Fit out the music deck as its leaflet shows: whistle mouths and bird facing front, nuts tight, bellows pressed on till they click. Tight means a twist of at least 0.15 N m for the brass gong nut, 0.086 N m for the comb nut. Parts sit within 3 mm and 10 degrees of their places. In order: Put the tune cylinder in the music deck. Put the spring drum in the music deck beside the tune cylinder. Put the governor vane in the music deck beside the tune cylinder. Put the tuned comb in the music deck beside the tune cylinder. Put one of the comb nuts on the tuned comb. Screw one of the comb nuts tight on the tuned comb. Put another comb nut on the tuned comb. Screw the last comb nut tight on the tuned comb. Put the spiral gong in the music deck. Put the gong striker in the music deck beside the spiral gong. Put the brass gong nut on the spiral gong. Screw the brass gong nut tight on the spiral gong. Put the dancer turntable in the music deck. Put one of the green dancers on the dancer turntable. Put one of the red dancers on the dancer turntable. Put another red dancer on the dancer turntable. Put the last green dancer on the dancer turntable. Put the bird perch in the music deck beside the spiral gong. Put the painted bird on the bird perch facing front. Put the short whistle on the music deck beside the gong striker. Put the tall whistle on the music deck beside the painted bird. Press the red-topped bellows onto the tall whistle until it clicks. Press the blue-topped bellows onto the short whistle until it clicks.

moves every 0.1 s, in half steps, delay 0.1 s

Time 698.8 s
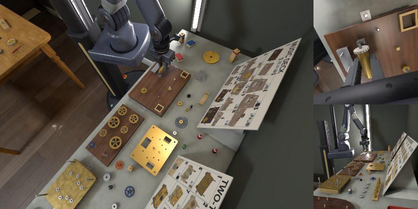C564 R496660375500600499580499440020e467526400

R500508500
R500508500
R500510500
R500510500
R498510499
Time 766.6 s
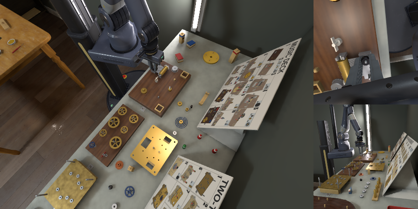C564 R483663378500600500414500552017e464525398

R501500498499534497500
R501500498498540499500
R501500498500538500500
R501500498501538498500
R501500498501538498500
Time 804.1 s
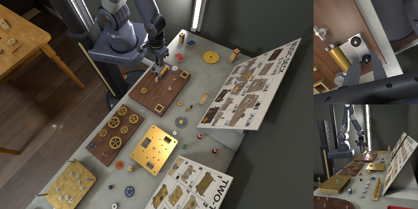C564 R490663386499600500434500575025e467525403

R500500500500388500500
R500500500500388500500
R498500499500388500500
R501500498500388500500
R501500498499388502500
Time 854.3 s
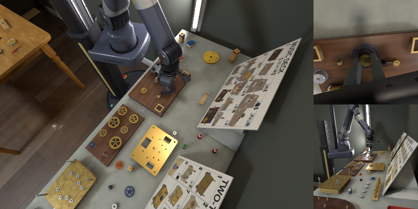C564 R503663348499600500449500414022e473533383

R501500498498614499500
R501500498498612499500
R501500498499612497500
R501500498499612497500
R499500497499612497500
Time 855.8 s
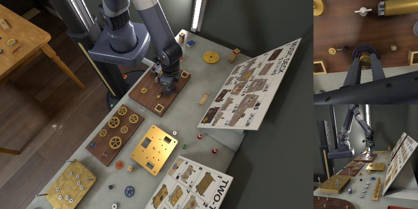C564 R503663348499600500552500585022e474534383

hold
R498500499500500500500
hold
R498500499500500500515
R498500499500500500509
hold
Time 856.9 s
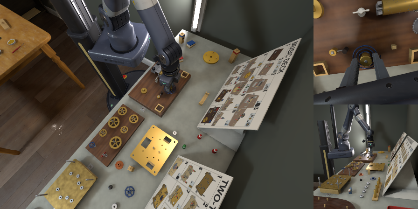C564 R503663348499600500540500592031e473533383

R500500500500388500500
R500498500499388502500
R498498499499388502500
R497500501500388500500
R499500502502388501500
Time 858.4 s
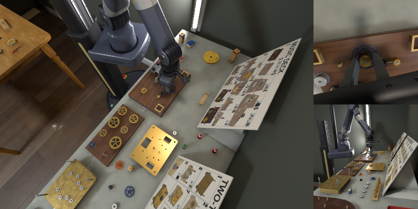C564 R503663348500600500462499407031e474533383

R500498500502388501500
R500500500500388500500
R499500502500388500500
R497500501499388502500
R498500499499388502500
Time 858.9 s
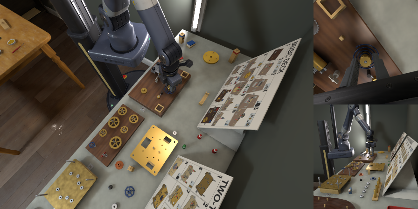C564 R503663348500600501562501421031e474534383

R500500500500388500497
R500498500500388500500
R498498499500394500482
R500500500500434500500
R500500500
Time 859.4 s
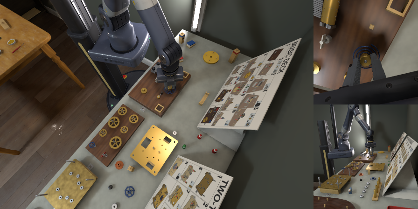C564 R503663348499600500600501509023e474534383

hold
R500500500500508500500
R500500500500548500500
R500500500498594499500
R500500500498614499500
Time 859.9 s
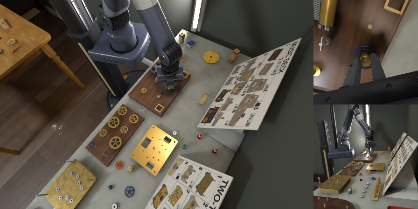C564 R503663348499600500600501498022e474534383

R500500500501616498500
R500500500499618497500
R500500500499618497500
R500500500499620497500
R500500500499620497500
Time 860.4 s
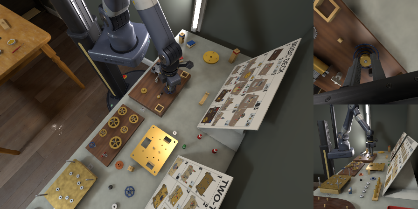C564 R503663348499600500545500411022e474534383

R500500500500618500500
R500500500500618500500
R501500498498618499500
R501500498499618497500
R501500498499618497500
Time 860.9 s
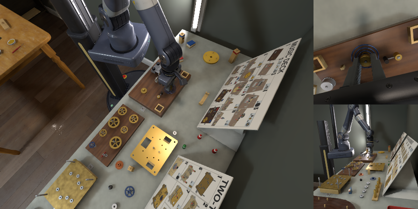C564 R503663348499600500431500428022e474534383

R501500498498618499500
R501500498498616499500
R501500498499618497500
R501500498499618497500
R499500497499608497500
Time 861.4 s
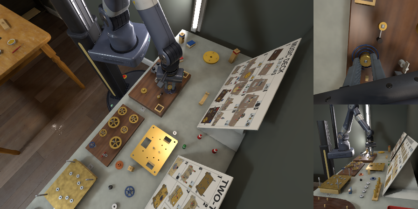C564 R503663348499600500405499530022e474534383

R499500497499568497500
hold
R498500499500504500500
hold
hold
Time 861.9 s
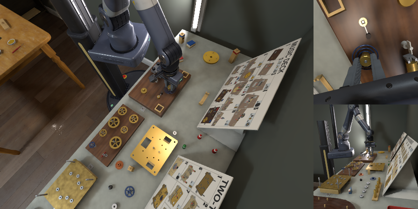C564 R503663348500600500425500566022e474534383

R498500499500516500500
R498500499500532500500
R498500499500540500500
R498500499500540500500
R498500499500540500500
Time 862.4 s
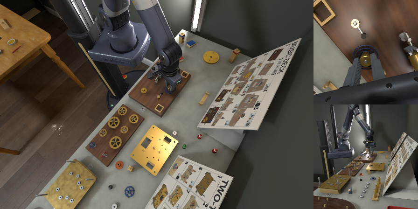C564 R503663348500600500443500582022e474534383

R498500499500540500500
R498500499500540500500
R498500499500540500500
R498500499500538500500
R498500499500540500500
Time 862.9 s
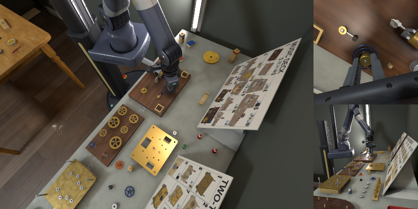C564 R503663348500600500478500597022e474534383

R498500499500540500500
R498500499500540500500
R498500499500540500500
R498500499500540500500
R498500499498540499500
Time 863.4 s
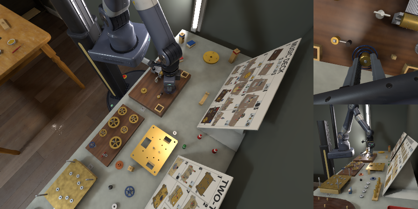C564 R503663348499600500515500599022e474534383

R498500499498540499500
R498500499500530500500
R498500499500520500500
R500500500500494500500
hold
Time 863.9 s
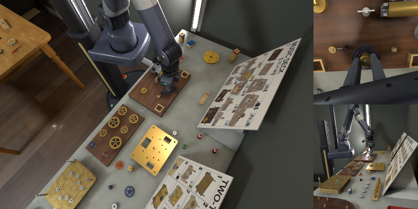C564 R503663348500600500539500592022e474534383

hold
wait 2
R497500501500514500500
R497500501500528500500
R497500501500534500500
R497500501500532500500
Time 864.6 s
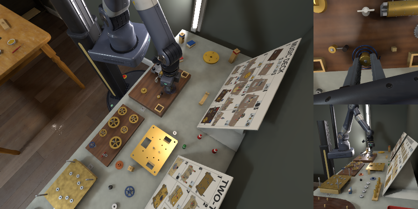C564 R503663348500600500542500591022e474534383

R500500500500522500500
R500500500
hold
hold
hold
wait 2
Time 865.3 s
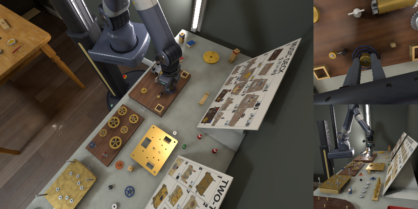C564 R503663348500600500555500583022e474534383

hold
R500500500498502499515
R500500500498502499509
R500500500
hold
R500500500500478500500
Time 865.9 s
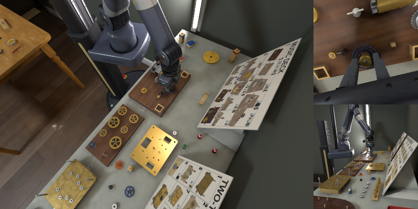C564 R503663348500600500556500583031e474534383

R500500500502436501500
R498500499502406501500
R497500501500396500500
R499498502500396500500
R500498500500396500500
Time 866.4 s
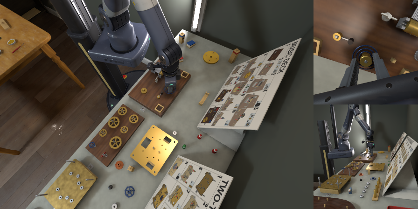C564 R503663348500600500488500599031e474534383

R500500500500396500500
R499500502500396500500
R499500502500420500500
R498498499500462500500
hold
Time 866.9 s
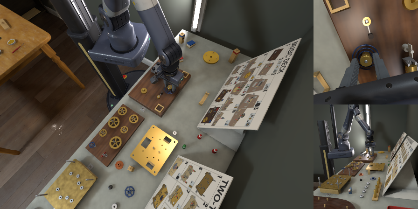C564 R503663348500600500418500557031e474534383

hold
R500500500
R500500500500500500481
hold
hold
hold
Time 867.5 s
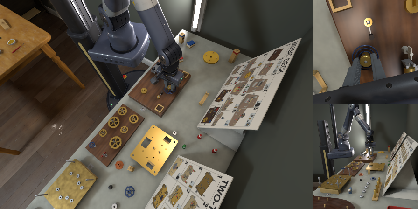C564 R503663348500600501417499556023e474534383

hold
hold
R500500500498518499500
R500500500498534499500
R500500500500500500500
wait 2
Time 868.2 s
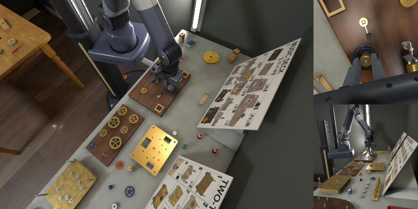C564 R503663348500600500422499562023e474534383

hold
hold
R500500500500502500500
R500500500500512500500
R500500500500526500500
R500500500500534500500
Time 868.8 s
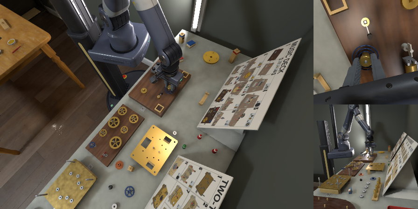C564 R503663348499600501423499564023e474534383

R500500500498532499500
R500500500498522499500
hold
hold
R498498499500500500515
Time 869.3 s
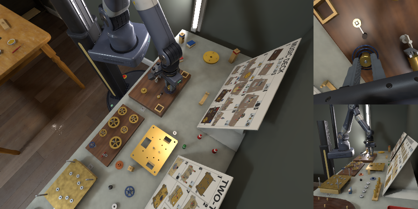C564 R503663348499600500436500577023e474534383

R498498499500500500510
hold
R500500500
hold
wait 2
R499482502
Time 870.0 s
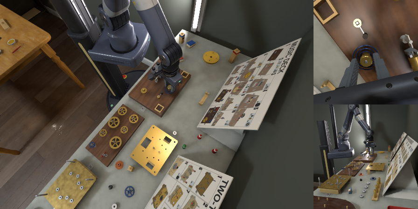C564 R503663348499600500436500577033e474534383

R504466506500496500540
R522464521501490498540
R545472540500482500540
R567482561500472500540
R583492576500462500540
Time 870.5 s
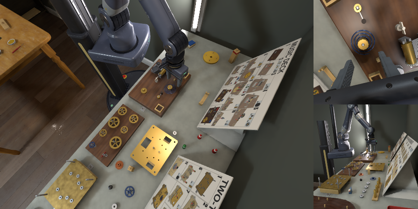C564 R510656354499600500429500570059e473531389

R588498579500454500540
R592500581503448499534
R591500583503446499500
R593500583501444498500
R593500583501444498500
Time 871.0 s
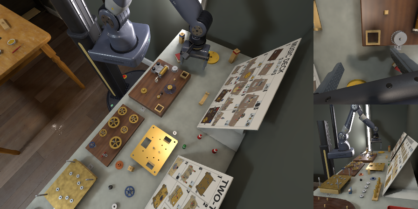C564 R532655373499600500407499536099e484533398

R592500581501448498500
R590502580501452498500
R588506579500456500500
R572518565500464500500
R553530547503474499500
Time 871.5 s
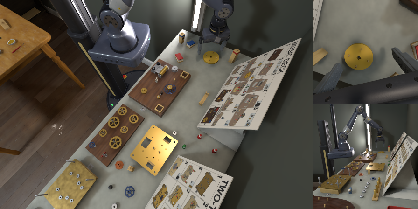C564 R559657397500600499401499486106e497539408

R528534523503486499500
R510534508501492498500
R500520500
hold
R496498499
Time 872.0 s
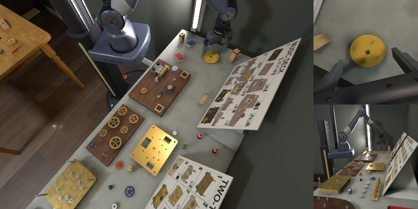C564 R565664402500600500403500476106e506546410

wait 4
R496498499
hold
hold
hold
R496514500
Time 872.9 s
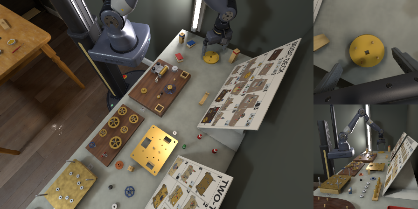C564 R564664402500600500403500476106e505545410

R496532500
R496544500
R496546500
R496536500
R498524499
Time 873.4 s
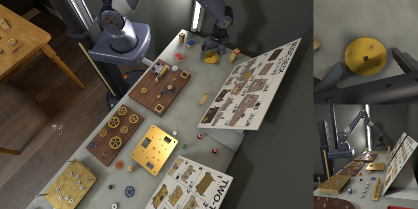C564 R564674402500600500403500476106e509550410

R498510499
hold
hold
R498498499502500501473
hold
R498498499500500500500
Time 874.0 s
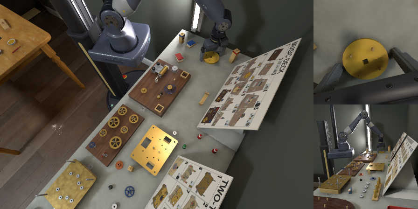C564 R564676402500600500403500476104e511552409

hold
hold
hold
hold
R498498499500500500490
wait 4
R498480499
R494458498500498500500
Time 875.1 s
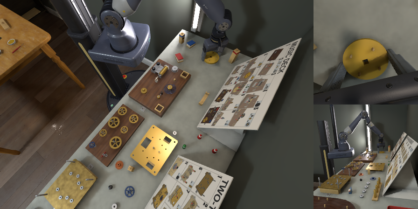C564 R564675402500600500403500476086e511552409

R480432490500494500500
R465416480500490500500
R440416465500486500500
R419428453500484500500
R404448443500482500500
